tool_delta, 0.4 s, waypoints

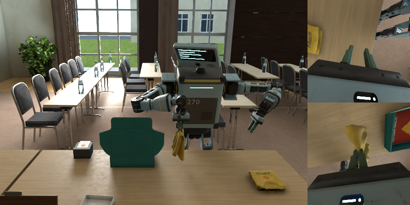R 184 700 1677, -1 100 1, -100 -1 -1, 5. L 686 719 1742, -42 91 1, -1 -1 100, 33. Base. Camera 941, 0 29 96, 100 -1 0

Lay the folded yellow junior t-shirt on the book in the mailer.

R500500500500500500495 L500500500 B484443500
